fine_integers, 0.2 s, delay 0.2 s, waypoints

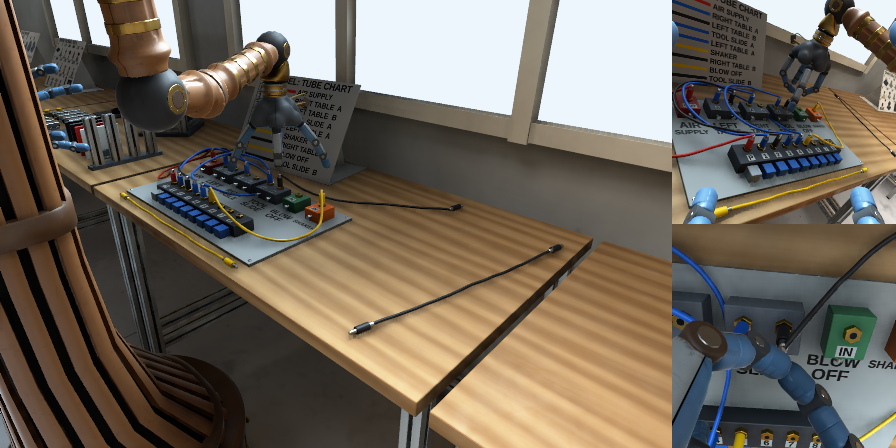R 487 -68 103, 0 0 -100, -63 -78 0, 0, tips 0 -7 162, 121 0 175, 0 8 162, -121 0 175. L 123 297 244, 84 -55 2, -19 -26 95, 195, tips 0 110 179, 110 0 179, 0 -109 179, -109 0 179. Camera -220 -1006 505, 63 64 -44, 72 -70 0
48699,-6829,10278,29613,-10405,4,0,0,-657,16239,12139,-7,17453,-30,753,16223,-12112,2,17453,12258,29729,24422,15620,5380,10296,19540,0,10976,17861,11008,0,17862,0,-10941,17936,-10927,-1,17930

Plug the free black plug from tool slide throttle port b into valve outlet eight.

49539,-10326,12682,30487,-7398,14,1329,0,-1729,16315,14570,-7,15726,-31,1774,16304,-14577,2,15719,12228,29668,24431,15611,5451,10355,19540,0,11028,17867,10979,1,17944,-1,-10982,17921,-10993,-1,17949
